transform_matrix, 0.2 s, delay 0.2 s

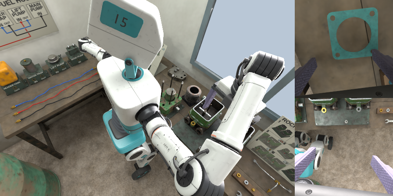R 247 -365 536, 0 0 -100, 0 -100 0, 128. L 211 649 37, 0 0 -100, 100 7 0, 128. Base. Camera -118 -462 1036, 29 51 -81, 87 -49 1
right matrix: 1.000 0.000 0.000 0.247 0.000 -1.000 0.000 -0.365 0.000 0.000 -1.000 0.536; gripper: 0.128
left matrix: -0.071 0.997 0.003 0.211 0.997 0.071 -0.004 0.649 -0.004 0.002 -1.000 0.037; gripper: 0.128
base: 0.000 0.000 0.000

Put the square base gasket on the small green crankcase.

left matrix: -0.062 0.998 0.003 0.218 0.998 0.062 -0.002 0.663 -0.002 0.002 -1.000 0.042
